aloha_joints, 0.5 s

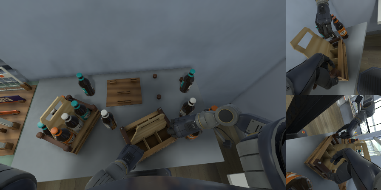R joints 96 70 -135 119 88 -40 -106, 267 -179 147, 40 11 -91, -36 93 -5, 30, tips 15 24 125, 24 69 125, 6 69 125, -10 40 66, -22 39 60. L joints -20 -50 -26 122 -21 -37 1, 159 15 113, 3 -2 -100, -74 67 -4, 17, tips 11 -24 124, 19 -69 125, 7 -43 71, -10 -41 64, -21 -40 58. Torso joints 748. Base. Head -6 60. Camera 97 -8 772, 50 -5 -87, -10 -99 0
[-0.353, -0.878, -0.450, 2.135, -0.368, -0.641, 0.019, 0.18, 0.011, -0.024, 0.124, 0.019, -0.069, 0.125, 0.007, -0.043, 0.071, -0.010, -0.041, 0.064, -0.021, -0.040, 0.058, 1.678, 1.218, -2.348, 2.073, 1.540, -0.700, -1.844, 0.31, 0.015, 0.024, 0.125, 0.024, 0.069, 0.125, 0.006, 0.069, 0.125, -0.010, 0.040, 0.066, -0.022, 0.039, 0.060, 0.748, 0.000, 0.000, 0.000, -0.100, 1.050]

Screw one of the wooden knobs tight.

[-0.354, -0.879, -0.449, 2.135, -0.368, -0.641, 0.019, 0.00, 0.014, -0.039, 0.121, 0.017, -0.054, 0.123, 0.006, -0.044, 0.071, -0.010, -0.041, 0.064, -0.021, -0.040, 0.058, 1.678, 1.218, -2.348, 2.073, 1.540, -0.700, -1.843, 0.31, 0.015, 0.024, 0.125, 0.024, 0.069, 0.125, 0.006, 0.069, 0.125, -0.010, 0.040, 0.066, -0.021, 0.039, 0.059, 0.748, 0.000, 0.000, 0.000, -0.102, 1.049]
